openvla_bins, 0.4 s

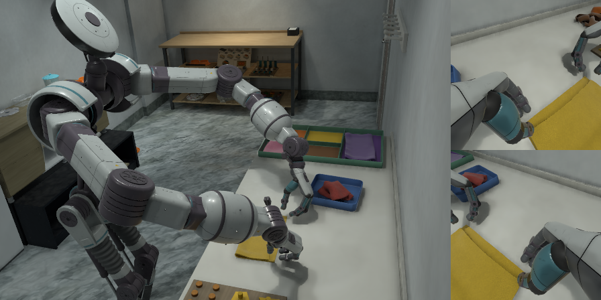R 180 354 1427, -31 55 78, 95 25 19, 22, tips 21 37 153, 30 79 155, 6 79 154. L 255 237 1644, -49 84 23, -76 -54 35, 21, tips 21 -37 153, 30 -79 154, 6 -79 155. Base. Camera 1024, -7 -89 -45

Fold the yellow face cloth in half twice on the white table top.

131 116 115 128 128 128 56 128 127 128 128 130 128 128 130 128 134 111 123 128 128 128 56 128 129 128 128 126 128 128 126 128 128 128 128
